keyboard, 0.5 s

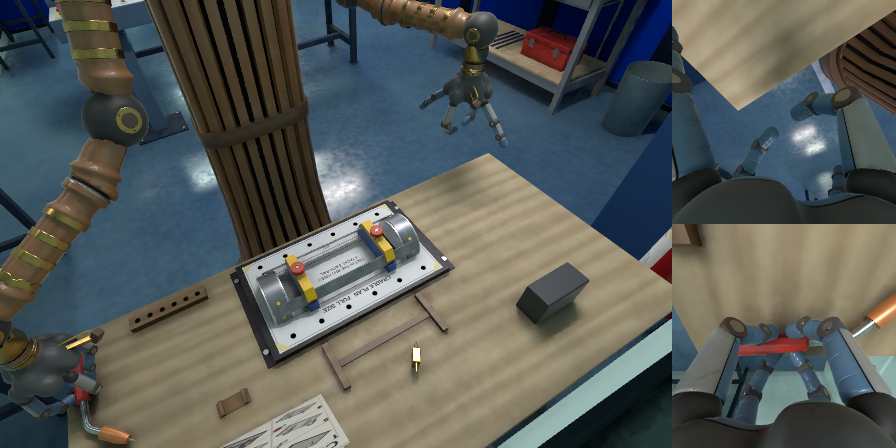R -610 794 257, 0 100 0, -29 0 -96, 29, tips 0 -24 177, 22 -5 176, -3 25 176, -25 6 177. L 334 661 950, 0 100 0, -76 0 -65, 31, tips 0 26 162, 146 0 157, 0 -25 163, -145 0 158. Base. Camera 813, -5 75 66, 100 6 0

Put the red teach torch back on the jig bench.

R> d1 r26 s1 x15 thumb -1 -1 1 index 0 4 0 middle 1 -1 0 ring 0 -5 0
